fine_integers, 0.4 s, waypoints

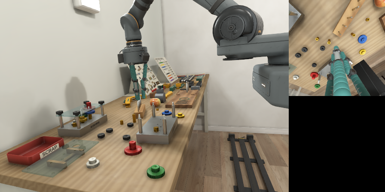R 569 -89 911, -1 0 -100, 0 -100 0, 19. Base. Camera 268 638 1062, 35 -92 -19, -94 -34 -8
56878,-8940,91142,-31378,14,209,1921,0,0,0

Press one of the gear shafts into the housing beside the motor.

59958,-13407,90109,-31414,13,28,1921,0,-5,0
